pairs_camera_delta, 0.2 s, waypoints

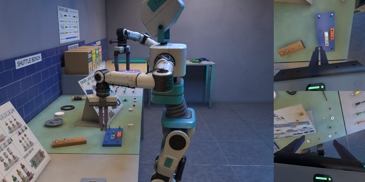R -100 -149 1857, 1 97 24, 51 -21 84, 128. L -161 182 1281, -1 97 24, 100 -1 5, 8. Base. Camera 565, -1 -97 -24

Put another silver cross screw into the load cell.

R: position x=+0 y=+0 z=+0 rotation rx=+0.1 ry=+0.0 rz=+0.1 | L: position x=+34 y=+10 z=+4 rotation rx=+0.2 ry=+2.2 rz=-0.6 grip=-8 | base forward=+0 left=+0 turn_left=+0.0
